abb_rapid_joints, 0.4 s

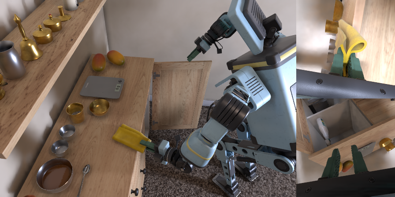R joints 139 -2 -76 98 -102 69 -115, 439 208 948, 28 59 -76, -69 67 27, 24. L joints 69 132 -112 118 95 67 96, 227 683 810, 92 37 -14, -13 -5 -99, 10. Torso joints 230. Camera -258 1027 1687, 56 -43 -71, -61 -79 0
T_ROB_R: MoveAbsJ [139.1,-1.7,-76.2,98.4,-101.9,69.4,-115.3], vmax, fine, tool0;
T_ROB_R: g_MoveTo 24.5;
T_ROB_L: MoveAbsJ [69.5,131.6,-111.9,118.4,94.8,66.5,95.5], vmax, fine, tool0;
T_ROB_L: g_MoveTo 10.3;
Set_torso [229.7];

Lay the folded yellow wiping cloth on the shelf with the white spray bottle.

T_ROB_L: MoveAbsJ [69.3,131.9,-111.6,118.6,94.7,66.4,95.7], vmax, fine, tool0;
T_ROB_L: g_MoveTo 7.3;
